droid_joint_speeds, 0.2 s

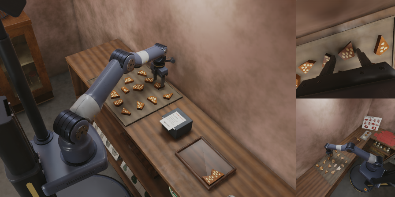R joints -26 76 29 0 75 20, 656 291 48, 0 -1 -100, 10 -99 0, 62. Torso joints 497. Base. Camera -22 -787 1130, 35 63 -69, 87 -49 0

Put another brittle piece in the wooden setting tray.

[0.01, 0.04, -0.04, 0.00, 0.01, -0.01, 0.43, 0.000, 0.000, 0.000, 0.00]
